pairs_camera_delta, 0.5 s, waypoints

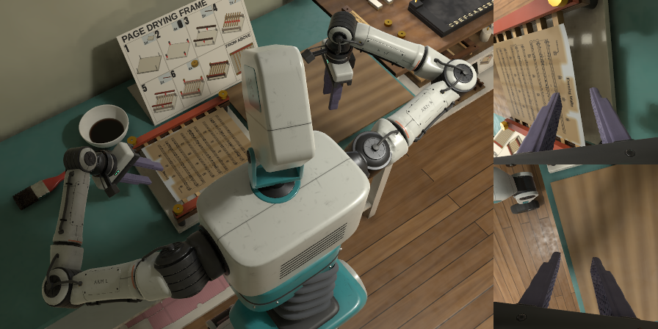R 232 -185 1579, 2 55 84, -20 -82 54, 46. L -262 25 1583, 53 14 84, -65 71 29, 44. Base. Camera 1438, -2 -55 -84

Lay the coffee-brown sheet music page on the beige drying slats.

R: position x=+0 y=+0 z=+0 | L: position x=-61 y=-3 z=-76 rotation rx=-0.1 ry=+0.0 rz=+0.1 | base forward=+0 left=+0 turn_left=+0.0
